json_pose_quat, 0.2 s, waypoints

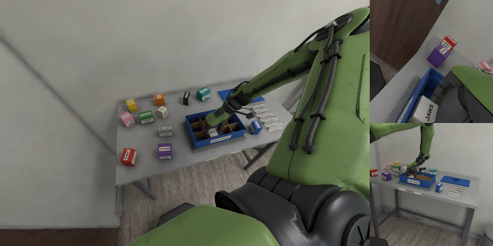R 395 -313 73, -1 0 -100, 15 99 0, 23, tips 15 20 124, 15 72 125, 6 44 67, -10 41 59. Base. Head -25 52. Camera 118 -32 620, 56 -26 -79, -42 -91 0
{"arm": {"position": [0.395, -0.313, 0.073], "rotation": [0.005, -0.077, -0.997, 0.002], "gripper": 0.023, "thumb": [0.015, 0.020, 0.124], "index": [0.015, 0.072, 0.125], "middle": [0.006, 0.044, 0.067], "ring": [-0.010, 0.041, 0.059]}, "base": [0.000, 0.000, 0.000], "head": [-0.438, 0.909]}

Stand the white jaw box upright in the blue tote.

{"arm": {"position": [0.395, -0.313, 0.072], "rotation": [0.004, -0.082, -0.997, 0.000], "gripper": 0.026, "thumb": [0.015, 0.017, 0.124], "index": [0.015, 0.075, 0.125], "ring": [-0.010, 0.041, 0.060]}}
